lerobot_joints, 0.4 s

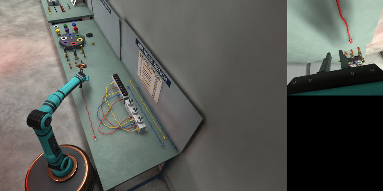R joints -38 3 104 24 36 -37, 624 503 96, 34 57 -75, -86 51 -1, 26. Base. Camera 204 -811 1450, 45 45 -77, 78 -62 9
{"j1.pos": -37.7, "j2.pos": 2.8, "j3.pos": 104.1, "j4.pos": 24.2, "j5.pos": 35.8, "j6.pos": -36.8, "grip.pos": 23, "forward.pos": 0.0, "left.pos": 0.0, "turn_left.pos": 0.0}

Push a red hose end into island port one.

{"j1.pos": -42.5, "j2.pos": 8.8, "j3.pos": 99.8, "j4.pos": 33.7, "j5.pos": 38.8, "j6.pos": -51.8, "grip.pos": 23, "forward.pos": -0.1, "left.pos": 0.0, "turn_left.pos": 0.0}
